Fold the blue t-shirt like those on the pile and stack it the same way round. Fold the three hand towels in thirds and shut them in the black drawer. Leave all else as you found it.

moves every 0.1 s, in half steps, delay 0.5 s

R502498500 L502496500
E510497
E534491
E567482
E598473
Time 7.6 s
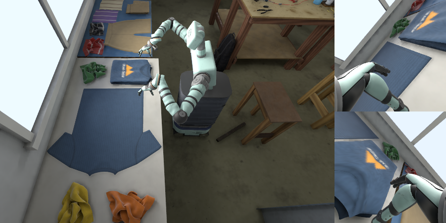C558 R467755557500600500400500499080t513490603i518589604m503589605e523715625 L476754448500600500600500501081t513510603i518411604m503411605e536726385

R502496500 E617468
E618468
E601472
E569481
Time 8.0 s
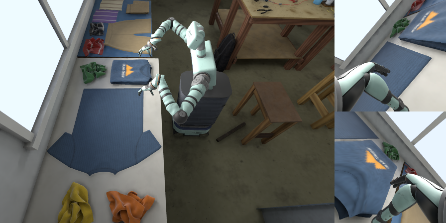C558 R467755557501600500400501499080t513490603i518589604m503589605e523715625 L476754448501600500600499501081t513510603i518411604m503411605e536726385

hold
hold
hold
hold
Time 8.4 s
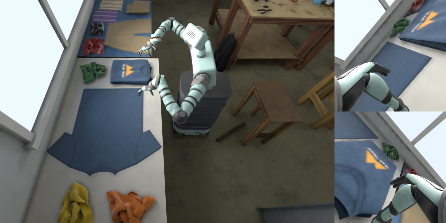C558 R467755557501600500400501499080t513490603i518589604m503589605e523715625 L476754448501600500600499501081t513510603i518411604m503411605e536726385

hold
hold
hold
E493500
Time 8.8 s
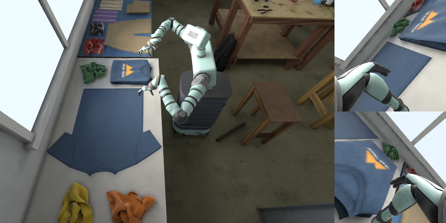C558 R467755557501600500400501499080t513490603i518589604m503589605e523715625 L476754448501600500600499501081t513510603i518411604m503411605e536726385

E473499
E444498
E413497
E385496
E363495
E348494
E343494
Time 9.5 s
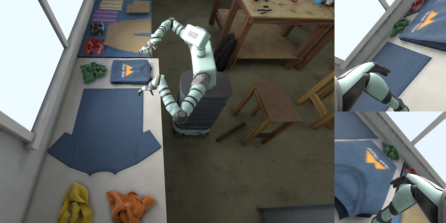C558 R467755557501600500400501499080t513490603i518589604m503589605e523715625 L476754448501600500600499501081t513510603i518411604m503411605e536726385

E347495
E361495
E382496
L503498501 E410497
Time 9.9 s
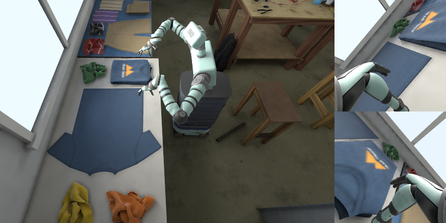C558 R467755557501600500400501499080t513490603i518589604m503589605e523715625 L476754448501600500600499501081t513510603i518411604m503411605e536726385

E443498
hold
hold
hold
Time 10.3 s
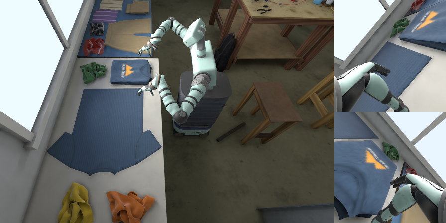C558 R467755557501600500400501499080t513490603i518589604m503589605e523715625 L476754448501600500600499501081t513510603i518411604m503411605e536726385

hold
hold
hold
hold
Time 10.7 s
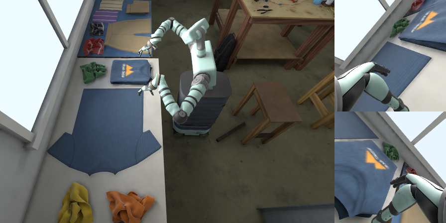C558 R467755557501600500400501499080t513490603i518589604m503589605e523715625 L476754449501600500600499501081t513510603i518411604m503411605e536726385

E507500
E523501
E547502
E574503
E599504
E622505
E641505
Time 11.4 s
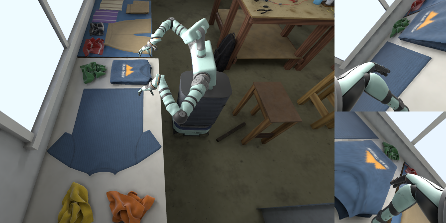C558 R467755557501600500400501499080t513490603i518589604m503589605e523715625 L476754449501600500600499501081t513510603i518411604m503411605e536726385

E657506
E668506
E674507
E674507
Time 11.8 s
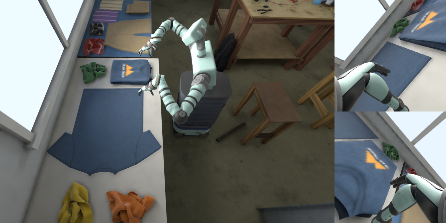C558 R467755557501600500400501499080t513490603i518589604m503589605e523715625 L476754449501600500600499501081t513510603i518411604m503411605e536726385

E670506
E660506
E646505
E627505
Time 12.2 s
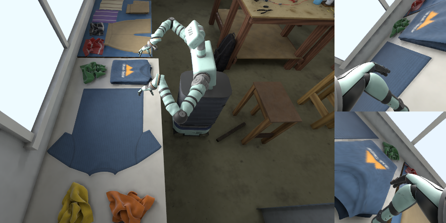C558 R467755557501600500400501499080t513490603i518589604m503589605e523715625 L476754449501600500600499501081t513510603i518411604m503411605e536726385

E604504
E579503
E551502
hold
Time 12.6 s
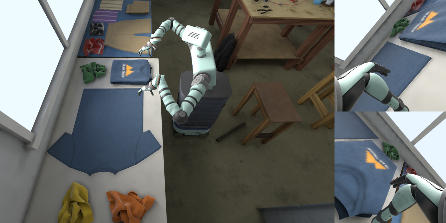C558 R467755557501600500400501499080t513490603i518589604m503589605e523715625 L476754448501600500600499501081t513510603i518411604m503411605e536726385

hold
hold
hold
hold
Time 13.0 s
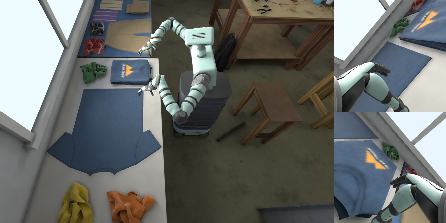C558 R467755557501600500400501499080t513490603i518589604m503589605e523715625 L476754448501600500600499501081t513510603i518411604m503411605e536726385

hold
hold
B499503500
B496513501
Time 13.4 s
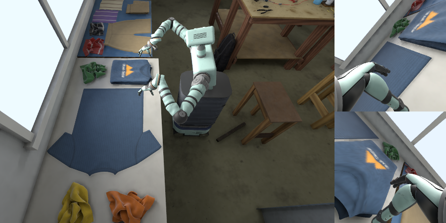C558 R467755557501600500400501499080t513490603i518589604m503589605e523715625 L476754448501600500600499501081t513510603i518411604m503411605e536726385

B493526503
B489538504
B486548505
B485554506
B484557506
B484556506
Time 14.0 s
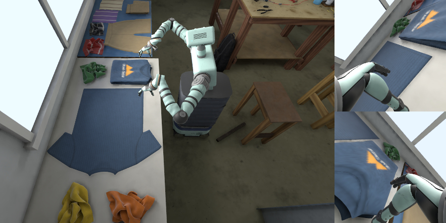C558 R467756555501600499400501499080t513490603i518589604m503589605e523715622 L477754446501600500600499501081t513510603i518411604m503411605e537726382

B486551506
B488542505
B491532503
B495519502
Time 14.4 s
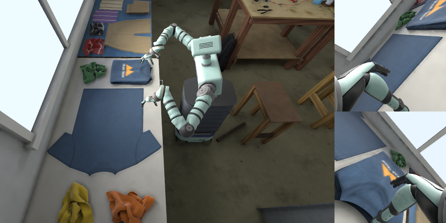C558 R473755529500600500400500497080t513490603i518589604m503589605e527715601 L485754420500600501600500503081t513510603i518411604m503411605e545725361

hold
B499501500
B499501500
B499502500
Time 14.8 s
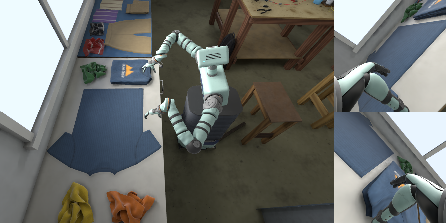C558 R480755504500600501400500496080t513490603i518589604m503589605e533715575 L493755396500600501600500504081t513510603i518411604m503411605e555726335

B499503500
B499504500
B499505501
B499506501
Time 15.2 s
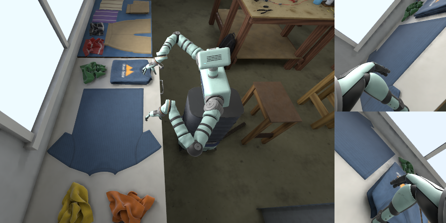C558 R480756504501600500400501495080t513490603i518589604m503589605e534715573 L493754396501600500600499505081t513510603i518411604m503411605e555726334

B499506500
B498507500
B497508501
B497508501
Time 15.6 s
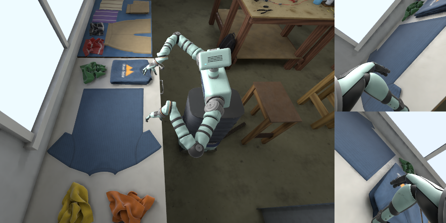C558 R481755501500600500400500495080t513490603i518589604m503589605e534715571 L494754393500600501600499505081t513510603i518411604m503411605e556726332

B498509501
B498509501
B497509501
B497510501
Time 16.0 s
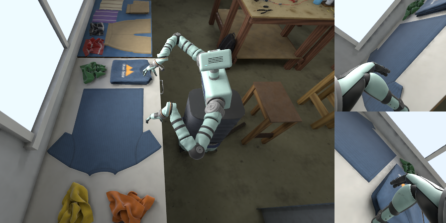C558 R481755498501600500400501495080t513490603i518589604m503589605e535715569 L495754390501600500600499505081t513510603i518411604m503411605e557726329

B497511501
B497510501
B497510501
B497510501
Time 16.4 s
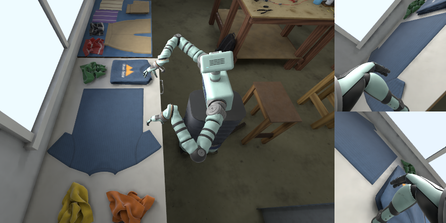C558 R482755493501600500400501495080t513490603i518589604m503589605e536715563 L497755385501600500600499505081t513510603i518411604m503411605e560726324

B498510501
B498510502
B497510501
B497509501
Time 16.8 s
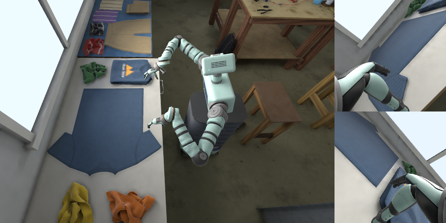C558 R484755489500600500400500494080t513490603i518589604m503589605e537715560 L498754381500600501600499505081t513510603i518411604m503411605e561726321

B497509501
B498509501
B498508501
B498507501
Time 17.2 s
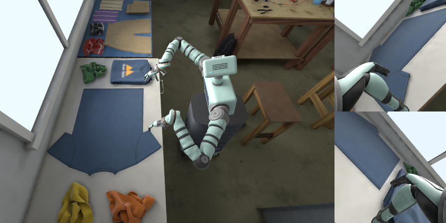C558 R485755484501600500400501494080t513490603i518589604m503589605e538715554 L500755376501600500600499506081t513510603i518411604m503411605e563726315

B498506501
B498506500
B499505500
B499504501
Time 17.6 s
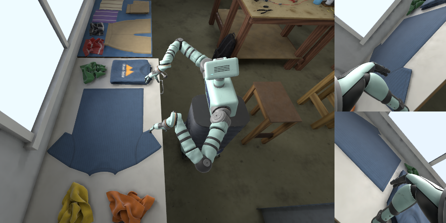C558 R486755480500600500400500494080t513490603i518589604m503589605e539715551 L502754372500600500600500506081t513510603i518411604m503411605e565726312

B499504501
hold
B499502500
hold
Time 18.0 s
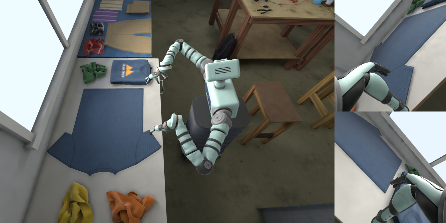C558 R487755477500600500400500494080t513490603i518589604m503589605e540715547 L503754369500600500600500506081t513510603i518411604m503411605e566726308

hold
hold
hold
hold
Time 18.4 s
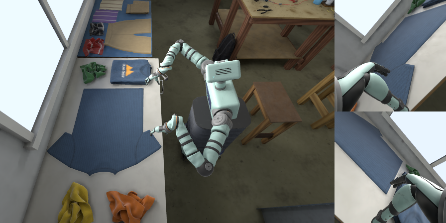C558 R488755475501600500400501493080t513490603i518589604m503589605e540715546 L503755367501600501600499507081t513510603i518411604m503411605e567726307

hold
hold
hold
hold
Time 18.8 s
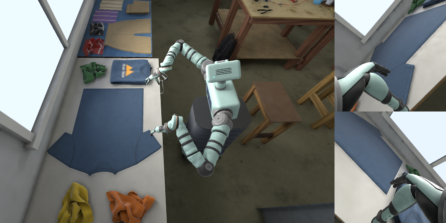C558 R488755475500600500400501493080t513490603i518589604m503589605e540715546 L503754367501600500600499507081t513510603i518411604m503411605e567726307

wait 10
E497500
E481499
E455498
E423496
E393494
E368493
E353493
E347492
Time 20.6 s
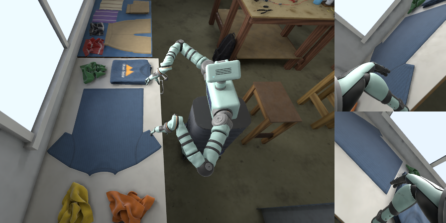C558 R488755475501600500400501493080t513490603i518589604m503589605e540715546 L503754367501600500600499507081t513510603i518411604m503411605e567726307

E352492
E366493
E390495
E421496
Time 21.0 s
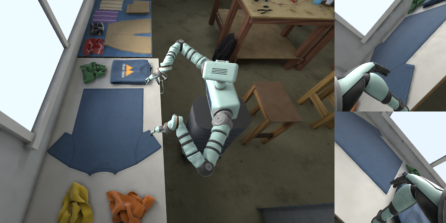C558 R488755475501600500400501493080t513490603i518589604m503589605e540715546 L503754367501600500600499507081t513510603i518411604m503411605e567726307

E454498
hold
hold
hold
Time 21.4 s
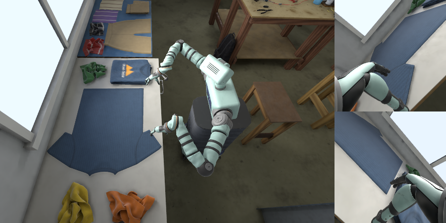C558 R488755475501600500400501493080t513490603i518589604m503589605e540715546 L503754367501600500600499507081t513510603i518411604m503411605e567726307

hold
hold
hold
E503500
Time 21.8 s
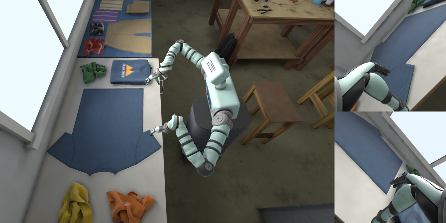C558 R488755475501600500400501493080t513490603i518589604m503589605e540715546 L503754367501600500600499507081t513510603i518411604m503411605e567726307

E517503
E542508
E574515
E604522
E629527
E645530
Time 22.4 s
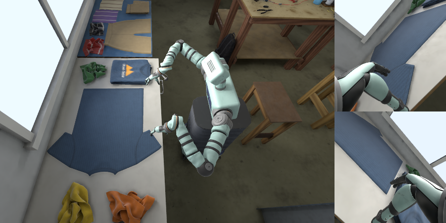C558 R488755475501600500400501493080t513490603i518589604m503589605e540715546 L503754367501600500600499507081t513510603i518411604m503411605e567726307

E652531
E649530
E636528
E613523
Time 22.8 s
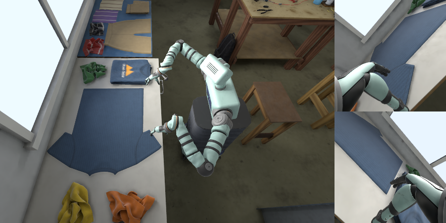C558 R488755475501600500400501493080t513490603i518589604m503589605e540715546 L503754367501600500600499507081t513510603i518411604m503411605e567726307

E583517
E549510
hold
hold
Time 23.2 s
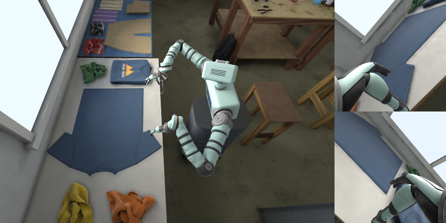C558 R488755475501600500400501493080t513490603i518589604m503589605e540715546 L503754367501600500600499507081t513510603i518411604m503411605e567726307

hold
hold
hold
hold
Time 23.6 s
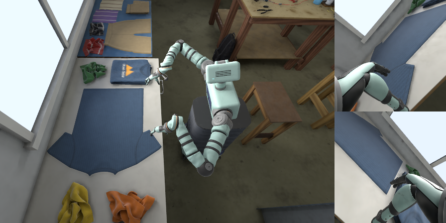C558 R488755475501600500400501493080t513490603i518589604m503589605e540715546 L503754367501600500600499507081t513510603i518411604m503411605e567726307

E499500
E491500
E475499
E454499
E432498
E410498
E389498
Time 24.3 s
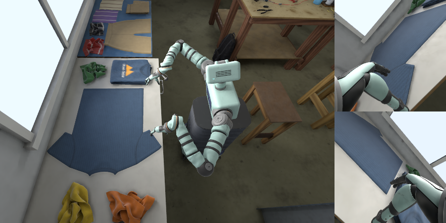C558 R488755475501600500400501493080t513490603i518589604m503589605e540715546 L503754367501600500600499507081t513510603i518411604m503411605e567726307

E370497
E354497
E340496
E330496
